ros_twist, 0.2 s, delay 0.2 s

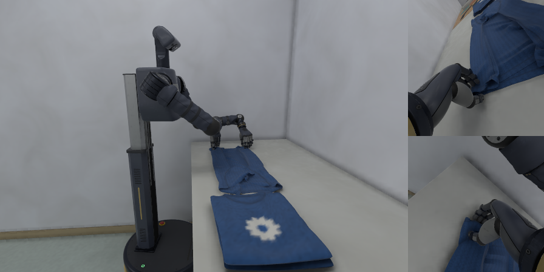R 303 270 16, 1 -7 -100, -12 99 -7, 33, tips 15 23 124, 21 70 125, 4 71 125, -12 71 122, -27 74 109. L 524 315 18, 4 -12 -99, -35 93 -12, 29, tips 15 -25 125, 21 -68 125, 4 -69 125, -13 -69 122, -27 -71 110. Base. Camera 378 -1178 447, -9 97 -23, 100 9 -2

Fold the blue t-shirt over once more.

right_twist: {linear: {x: 0.000, y: 0.000, z: 0.000}, angular: {x: 0.00, y: 0.00, z: 0.00}}
right_gripper: {position: 0.023}
right_thumb: {thumb_x: 0.004, thumb_y: 0.030, thumb_z: -0.002}
right_index: {index_x: 0.000, index_y: -0.022, index_z: -0.001}
right_middle: {middle_x: 0.000, middle_y: -0.026, middle_z: 0.001}
right_ring: {ring_x: 0.000, ring_y: -0.027, ring_z: 0.000}
right_little: {little_x: 0.000, little_y: -0.018, little_z: 0.000}
left_twist: {linear: {x: 0.000, y: 0.000, z: 0.000}, angular: {x: 0.00, y: 0.00, z: 0.00}}
left_gripper: {position: 0.019}
left_thumb: {thumb_x: 0.000, thumb_y: -0.032, thumb_z: -0.001}
left_index: {index_x: 0.000, index_y: 0.020, index_z: 0.000}
left_middle: {middle_x: 0.000, middle_y: 0.025, middle_z: 0.000}
left_ring: {ring_x: 0.000, ring_y: 0.030, ring_z: 0.000}
left_little: {little_x: 0.000, little_y: 0.021, little_z: 0.000}
cmd_vel: {linear: {x: 0.000, y: 0.000}, angular: {z: 0.00}}
